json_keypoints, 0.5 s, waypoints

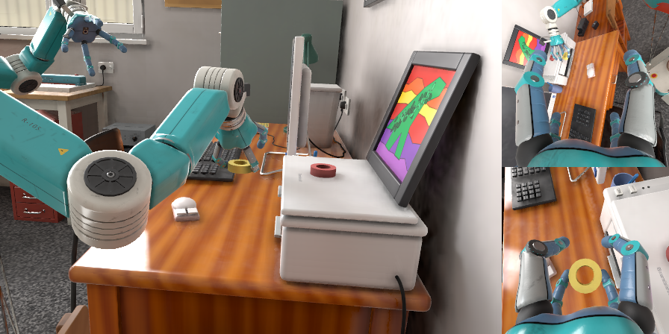R 561 -338 163, 60 39 -70, -5 -86 -51, 65, tips 0 -39 123, 39 0 124, 0 40 123, -40 0 123. L 420 91 360, -1 -83 -55, -100 3 -2, 126, tips 0 73 123, 73 0 123, 0 -73 123, -73 0 123. Camera 5 -1009 384, 63 73 -28, 76 -64 4
{"right": {"points": [489.6, -384.6, 247.1, 563.2, -301.6, 184.7, 559.3, -374.5, 141.1], "thumb": [0.0, -38.7, 123.1], "index": [39.2, 0.0, 123.5], "middle": [0.0, 39.8, 123.2], "ring": [-39.8, 0.0, 123.2]}, "left": {"points": [421.7, 191.4, 426.1, 347.2, 93.1, 358.9, 493.2, 89.3, 361.2], "thumb": [0.0, 72.7, 123.1], "index": [72.8, 0.0, 123.1], "middle": [0.0, -72.8, 123.1], "ring": [-72.8, 0.0, 123.1]}}

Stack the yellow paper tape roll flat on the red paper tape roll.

{"right": {"points": [519.1, -463.3, 296.9, 609.7, -408.7, 230.4, 590.7, -465.6, 194.5], "thumb": [0.0, -38.4, 123.0], "index": [38.9, 0.0, 123.5], "middle": [0.0, 31.8, 122.2], "ring": [-32.3, 0.0, 122.2]}, "left": {"points": [421.7, 191.4, 426.0, 347.3, 93.1, 358.7, 493.3, 89.4, 361.2]}}
